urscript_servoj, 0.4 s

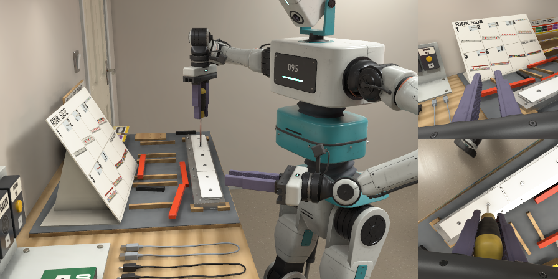R joints 89 81 -68 135 -75 104 -62, 297 -315 154, 0 1 -100, 89 46 1, 29. L joints -1 82 -35 119 -135 -27 17, 465 213 130, 69 -72 0, -72 -69 0, 24. Torso joints 400. Base. Camera 972 1128 531, -42 -86 -28, -90 44 -1
servoj([1.5599, 1.4109, -1.1937, 2.3518, -1.3086, 1.8227, -1.0754]) # right
rq_move(198) # right
servoj([-0.0195, 1.4357, -0.6042, 2.0800, -2.3538, -0.4732, 0.2881]) # left
rq_move(207) # left
set_torso([0.400])
set_base([0.000, 0.000, 0.0000])

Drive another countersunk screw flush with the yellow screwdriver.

servoj([1.5864, 1.4171, -1.2204, 2.3468, -1.3028, 1.8269, -1.9348]) # right
rq_move(218) # right
set_base([0.000, 0.000, 0.0005])
